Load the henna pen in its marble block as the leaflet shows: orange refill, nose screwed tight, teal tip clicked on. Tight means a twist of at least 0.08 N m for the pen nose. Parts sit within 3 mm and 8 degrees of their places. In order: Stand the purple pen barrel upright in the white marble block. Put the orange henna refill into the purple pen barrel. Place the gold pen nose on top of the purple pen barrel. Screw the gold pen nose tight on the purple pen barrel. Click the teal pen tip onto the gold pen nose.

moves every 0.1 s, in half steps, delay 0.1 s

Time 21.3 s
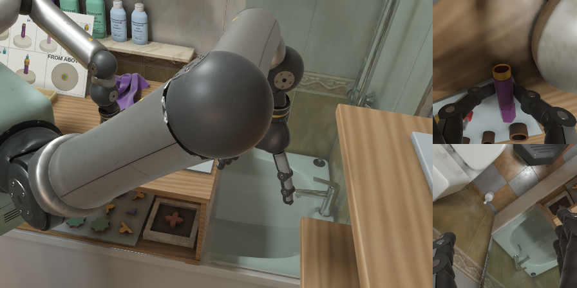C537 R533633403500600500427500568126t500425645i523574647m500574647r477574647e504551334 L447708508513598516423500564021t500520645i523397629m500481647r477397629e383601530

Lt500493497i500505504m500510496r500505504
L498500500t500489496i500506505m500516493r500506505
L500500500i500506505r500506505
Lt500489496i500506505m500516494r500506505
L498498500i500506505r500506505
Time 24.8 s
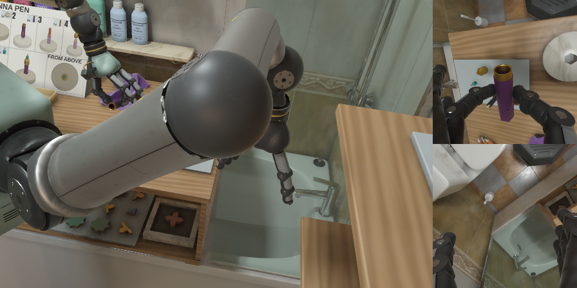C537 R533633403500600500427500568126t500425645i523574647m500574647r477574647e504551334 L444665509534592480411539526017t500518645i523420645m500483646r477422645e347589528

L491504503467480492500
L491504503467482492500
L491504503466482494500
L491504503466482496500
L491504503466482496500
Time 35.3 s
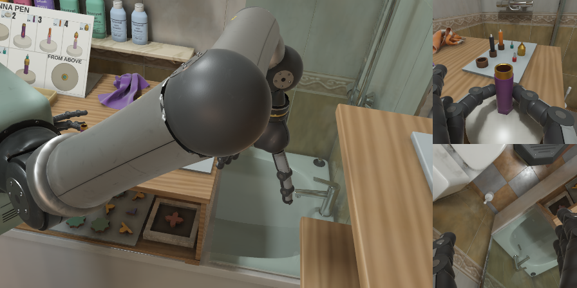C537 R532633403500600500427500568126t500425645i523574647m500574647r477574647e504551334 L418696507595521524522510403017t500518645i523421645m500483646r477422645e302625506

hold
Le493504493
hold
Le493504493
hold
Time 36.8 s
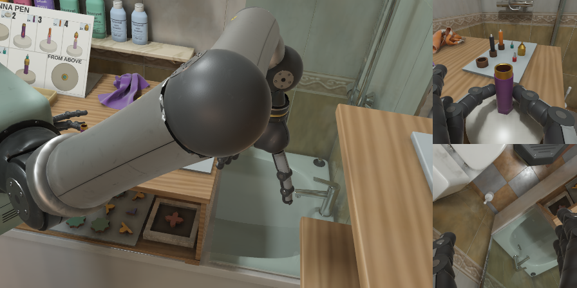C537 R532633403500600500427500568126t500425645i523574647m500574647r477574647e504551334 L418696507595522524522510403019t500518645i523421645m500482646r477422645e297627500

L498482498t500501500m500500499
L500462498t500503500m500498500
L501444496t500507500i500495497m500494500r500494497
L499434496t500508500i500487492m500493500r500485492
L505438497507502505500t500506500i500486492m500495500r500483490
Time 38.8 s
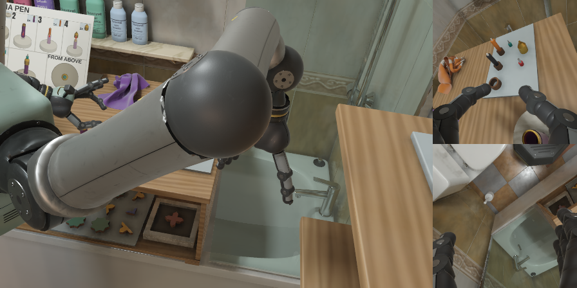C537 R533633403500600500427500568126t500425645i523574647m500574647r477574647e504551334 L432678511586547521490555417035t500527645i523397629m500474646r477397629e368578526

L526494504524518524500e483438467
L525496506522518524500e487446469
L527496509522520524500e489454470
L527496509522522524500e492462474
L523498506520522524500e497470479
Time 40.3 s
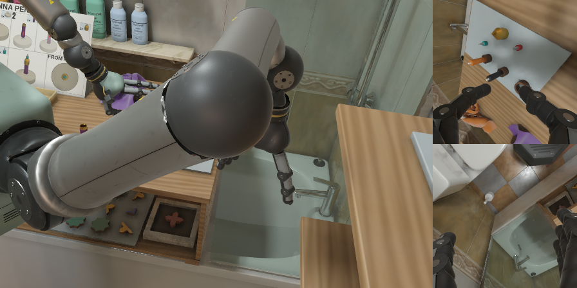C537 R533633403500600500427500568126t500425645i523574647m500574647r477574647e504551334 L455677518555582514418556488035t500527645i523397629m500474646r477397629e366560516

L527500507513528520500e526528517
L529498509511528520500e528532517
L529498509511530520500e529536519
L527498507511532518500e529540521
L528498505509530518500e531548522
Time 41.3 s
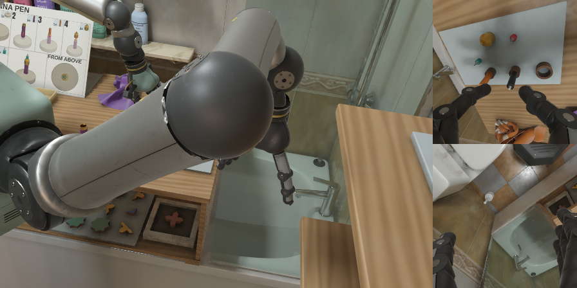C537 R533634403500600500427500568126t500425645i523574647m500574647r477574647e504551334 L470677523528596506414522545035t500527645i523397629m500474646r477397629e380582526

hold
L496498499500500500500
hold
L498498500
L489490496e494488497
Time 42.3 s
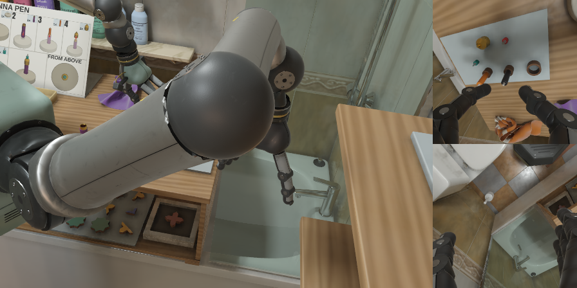C537 R533633403500600500427500568126t500425645i523574647m500574647r477574647e504551334 L462670521528596507414522546035t500527645i523397629m500474646r477397629e372577525

L439444490
L439446488
L441450488
L445454491e446498493
L455464492
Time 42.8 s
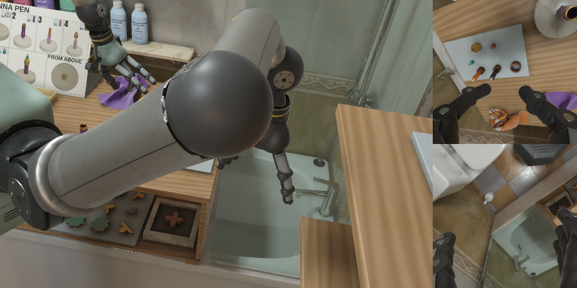C537 R533633403500600500427500568126t500425645i523574647m500574647r477574647e504551334 L446655518528596507414522547035t500527645i523397629m500474646r477397629e353571523

L469476493
L485486495
L494494497
hold
hold
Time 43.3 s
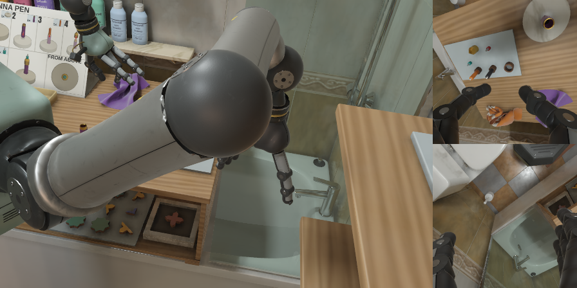C537 R533633403500600500427500568126t500425645i523574647m500574647r477574647e504551334 L439649517528596507414522547035t500527645i523397629m500474646r477397629e346571521

hold
hold
hold
L496498499
hold
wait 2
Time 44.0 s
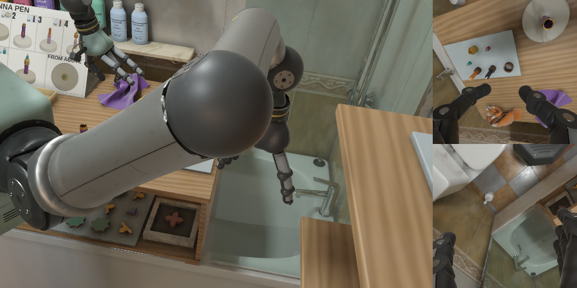C537 R533633403500600500427500568126t500425645i523574647m500574647r477574647e504551334 L439649517527596507414521546035t500527645i523397629m500474646r477397629e346571521

hold
L498498502
L493498505
L488496510500496500500
L485494516502494498500
L482494521502494498500e483496493
L478492525500494500500e479494490
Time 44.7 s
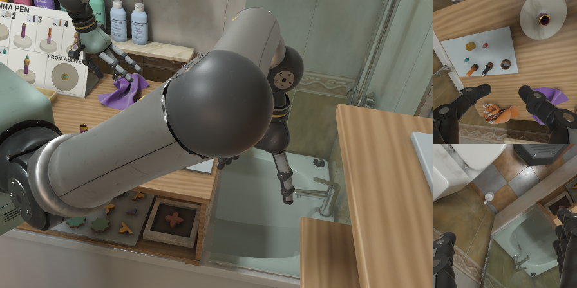C537 R533633403500600500427500568126t500425645i523574647m500574647r477574647e504551334 L436649520528596508413522544035t500527645i523397629m500474646r477397629e343572521

L473490528500492498500e475498492
L470490531500490498500e471500491
L466492533500488498500e469502491
L461492536500488498500e466504488
L459490538500488498500e462504487
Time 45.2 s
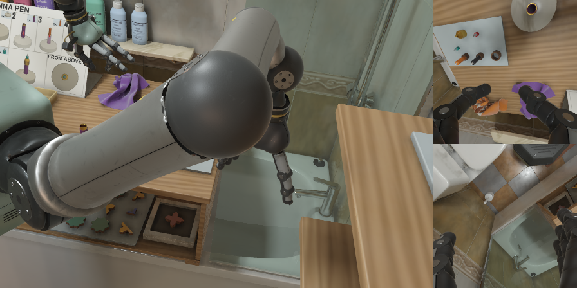C537 R533633403500600500427500568126t500425645i523574647m500574647r477574647e504551334 L429647529529595510410523536035t500527645i523397629m500474646r477397629e335572518

L455492537499488496500e460510487
L453494535497486495500e456512486
L452496534497486495500e456514484
L452498532495486493500e456520484
L452502530493486493500e452524484
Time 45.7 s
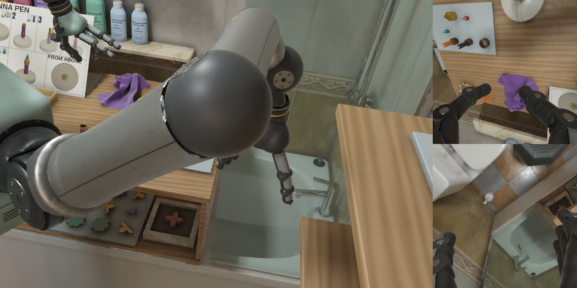C537 R533633403500600500427500568126t500425645i523574647m500574647r477574647e504551334 L417645539531594511407528524035t500527645i523397629m500474646r477397629e323575514

L453506526493486491500e456530484
L456512521491488490500e460536487
L460516518490490490500e461542489
L465520512490492490500e467544490
L475524506488494488500e469546491
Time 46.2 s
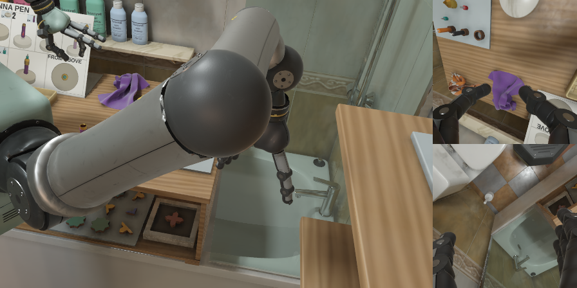C537 R532633403500600500427500568126t500425645i523574647m500574647r477574647e504551334 L405648545539592507408539511035t500527645i523397629m500474646r477397629e310585510

L484528501486496485500e475552494
L490530496486498485500e482562499
L502532490486500485500e491564503
L513536484484504485500e495560505
L522536479484506485500e505558509
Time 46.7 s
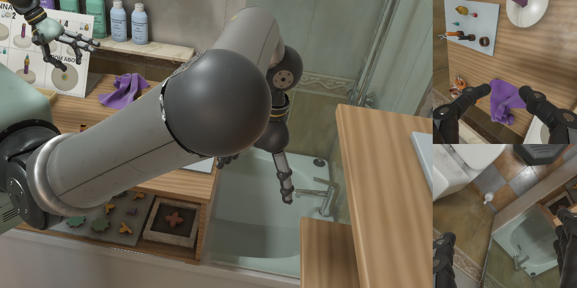C537 R532633404500600500427500568126t500425645i523574647m500574647r477574647e504551334 L404657545552586496415552503035t500527645i523397629m500474646r477397629e304602509

L533534473484510485500e512564514
L544532467486512485500e521564518
L557526463488516486500e531560520
L562524458486518485500e540560525
L571518455488520486500e550554529
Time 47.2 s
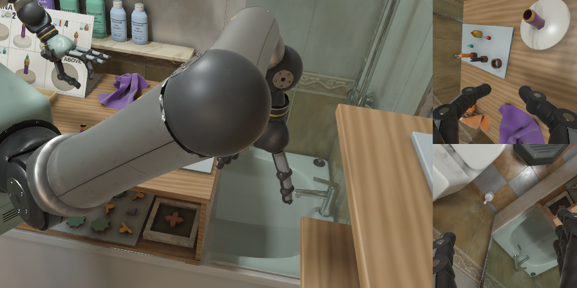C537 R532633404500600500427500568126t500425645i523574647m500574647r477574647e504551334 L416666537561576478423563505035t500527645i523397629m500474646r477397629e308618513

L573516452490520490500e557542532
L576510448491522490500e563534533
L574504448493522493500e566526532
L572500445495524495500e573518533
L570498445496524497500e577504534
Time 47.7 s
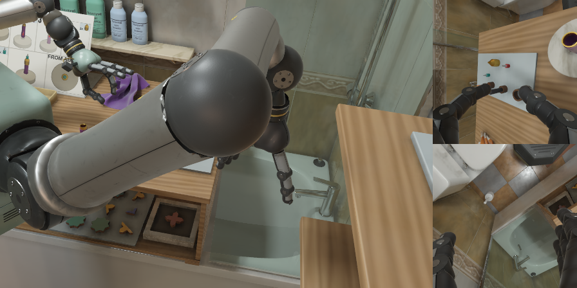C537 R533633404500600500427500568126t500425645i523574647m500574647r477574647e504551334 L436669524561568459430570514035t500527645i523397629m500474646r477397629e323629521

L569496443500526500500e582494532
L562494446504524501500e578484530
L555494449506524503500e577476525
L549494452508524503500e579470524
L542496456511524506500e578460519
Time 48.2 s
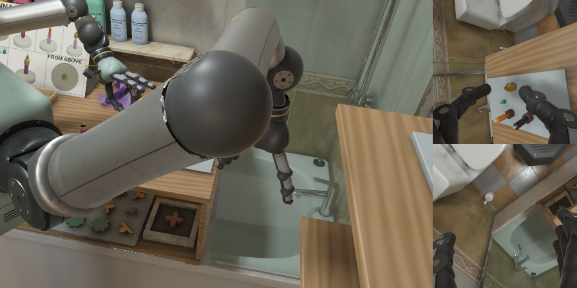C537 R533633403500600500427500568126t500425645i523574647m500574647r477574647e504551334 L453668509548570447435569531035t500527645i523397629m500474646r477397629e344626529

L537496462513524508500e577452513
L530496469515522509500e573450511
L524496476517520509500e566442505
L519498485518518511500e564438503
L514496492520514512500e557440498
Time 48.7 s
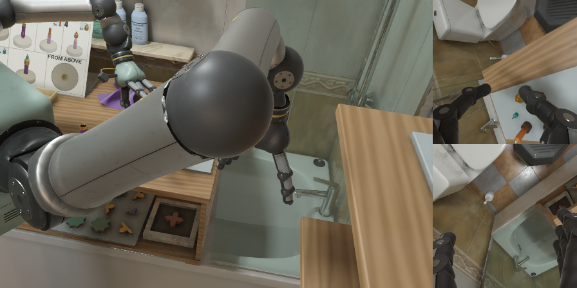C537 R533634403500600500427500568126t500425645i523574647m500574647r477574647e504551334 L462668501531580449438558553035t500527645i523397629m500474646r477397629e363614533

L509496497520514512500e552434493
L505494507523512510500e547432488
L504492515523510510500e543434485
L499492518522508512500e544438481
L496488524522506512500e536440480
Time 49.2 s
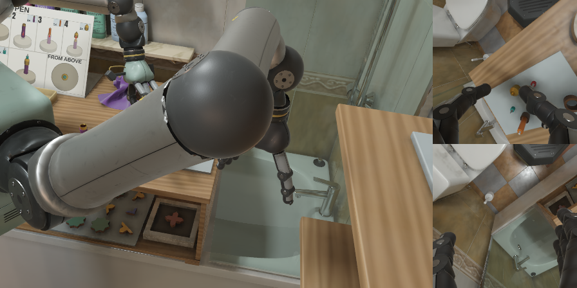C537 R533633403500600500427500568126t500425645i523574647m500574647r477574647e504551334 L464667503517591463440540570035t500527645i523397629m500474646r477397629e376596530

L495486528523506510500e532442477
L495484530523504508500e528446476
L493482531521502508500e526448476
L493480531519502507500e522452475
L491480531517502507500e520458477
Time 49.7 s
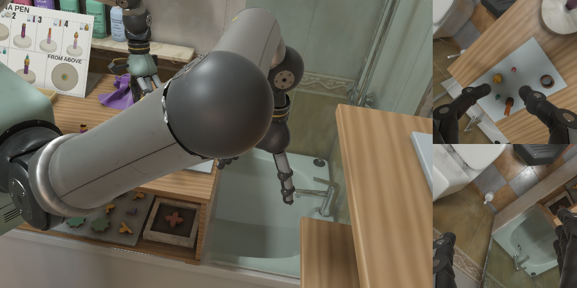C537 R533633403500600500427500568126t500425645i523574647m500574647r477574647e504551334 L463664512507598481440519578035t500527645i523397629m500474646r477397629e383581525

L491482529517500507500e518462477
L491482527515500507500e516466478
L490482525513500504500e514472480
L490482521511498504500e511476484
L491484517510498504500e511482486
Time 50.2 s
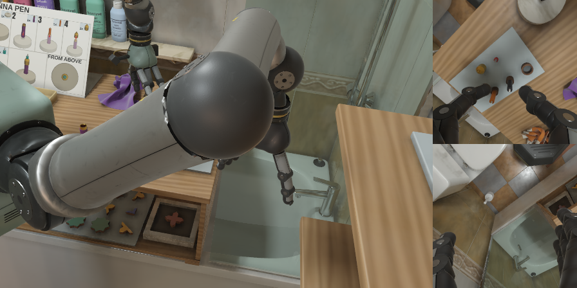C537 R533634403500600500427500568126t500425645i523574647m500574647r477574647e504551334 L461659519502600495440505580035t500527645i523397629m500474646r477397629e387571519

L494488513508500503500e508486489
L494492509506500501500e508490491
L495494505
hold
L498498502
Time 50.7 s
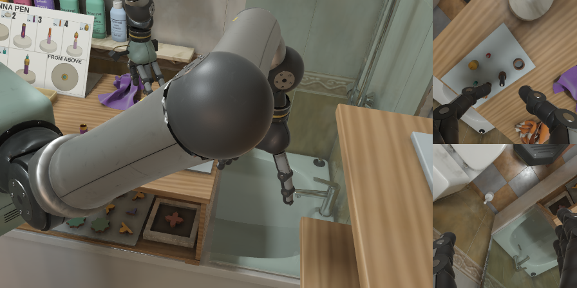C537 R533633403500600500427500568126t500425645i523574647m500574647r477574647e504551334 L460657522500600500439500579035t500527645i523397629m500474646r477397629e387567517

hold
hold
L512508502t500499500m500501500
L528520505t500497499i500501501m500503499r500501501
L543534509t500493498i500503503m500509498r500504504
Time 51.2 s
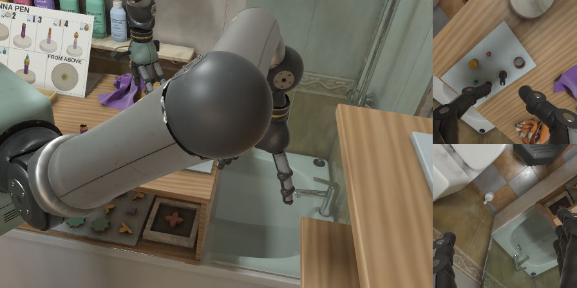C537 R533633403500600500427500568126t500425645i523574647m500574647r477574647e504551334 L463658523500600500439500579035t500527645i523397629m500475646r477397629e389567516

L553542513t500499500i500500501m500501500r500501500
L562548515m500498501r500499499
L569552514i500499499r500498498
L566554515i500499499
L558550518t500501500
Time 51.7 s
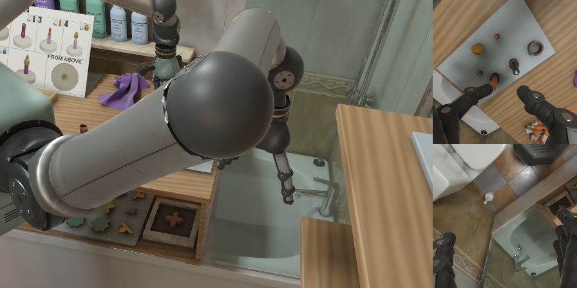C537 R533633403500600500427500568126t500425645i523574647m500574647r477574647e504551334 L480671527500600499439500579031t500525645i523399631m500476646r477398629e406576513

L550546517
L544544514
L531534507
L522524504
L510512502
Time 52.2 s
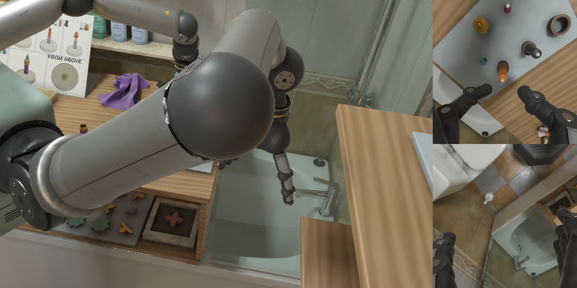C537 R533633403500600500427500568126t500425645i523574647m500574647r477574647e504551334 L492683530500600500439500579032t500526645i523399630m500476646r477398629e422589506

hold
hold
hold
hold
hold
L495514495
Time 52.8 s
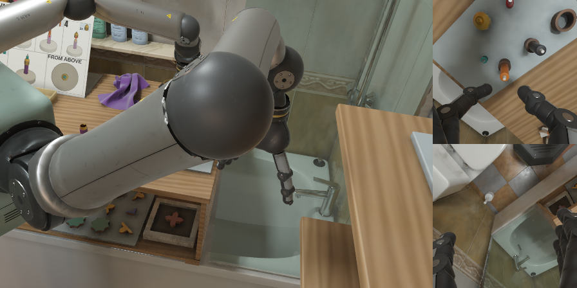C537 R533633403500600500427500568126t500425645i523574647m500574647r477574647e504551334 L493684531500600500439500579032t500526645i523399630m500476646r477398629e424591505

L495530493
L495536495
L496532497502500500500
L496528499
L494522501
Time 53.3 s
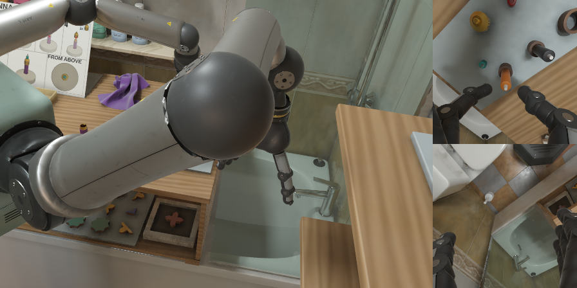C537 R533633403500600500427500568126t500425645i523574647m500574647r477574647e504551334 L493691530500600500439500579032t500526645i523399630m500476646r477398629e424595505

L494512501
hold
hold
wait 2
L498498500498500500500t500498500m500501500
Lt500495500m500505500
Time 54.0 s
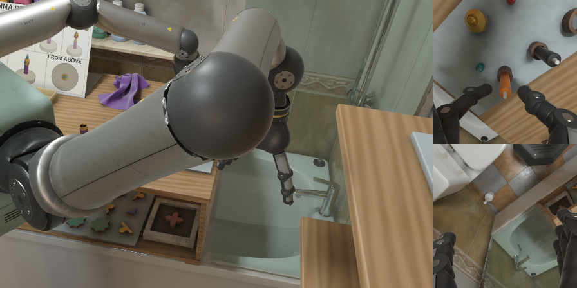C537 R533633403500600500427500568126t500425645i523574647m500574647r477574647e504551334 L493694530500600501439499579032t500526645i523399630m500476646r477398629e424597506

hold
Lt500495500m500505500
L496500497t500495500m500505500
Lt500495500m500505500
L498500500t500495500m500505500
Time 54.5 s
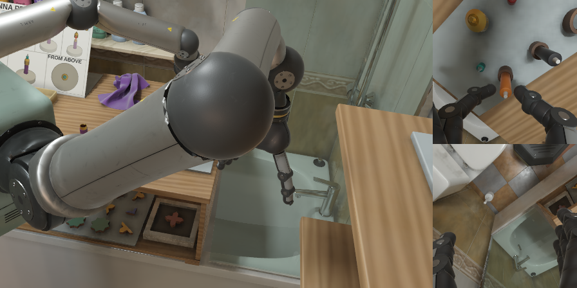C537 R533633403500600500427500568126t500425645i523574647m500574647r477574647e504551334 L493694530500600500439500580021t500520645i523399630m500482646r477398629e425597505

Lt500495500m500505500
Lt500495500m500505500
L496496499t500499499i500499499m500503499
L496482499t500496498i500501500m500508497r500503503
L496470499t500493496i500504503m500512494r500506505
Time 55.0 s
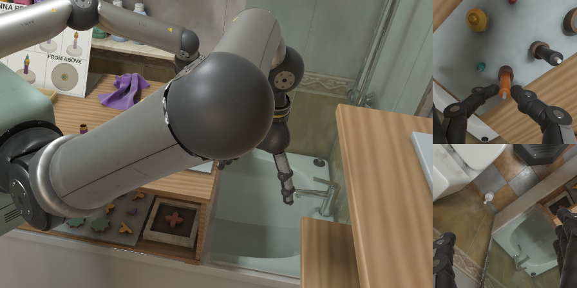C537 R533633403500600500427500568126t500425645i523574647m500574647r477574647e504551334 L493694530500600500439500580013t500516645i523399630m500485647r477398629e425597505

L496464497t500492497i500506505m500512495
L496464497t500492497i500506504m500513495r500506505
L496468497i500504503m500512495r500506505
L496474497i500503502r500507505
L496484499r500507505
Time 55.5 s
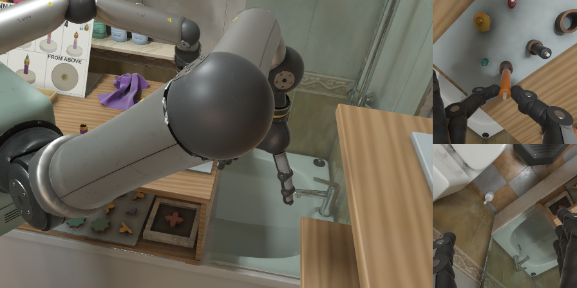C537 R533633403500600500427500568126t500425645i523574647m500574647r477574647e504551334 L493686530500600500439500579011t500516644i523410639m500487646r477405635e424592505

hold
Li500499499r500504503
hold
Li500498499r500501500
hold
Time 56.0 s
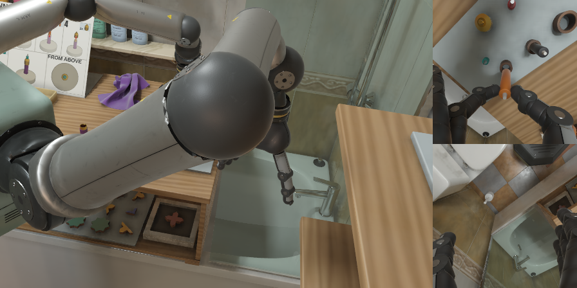C537 R533633403500600500427500568126t500425645i523574647m500574647r477574647e504551334 L493684530500600500439500580011t500516644i523414642m500487646r477412641e424591505

L496488499
L498468500
L494446497
L485432493
L465430490
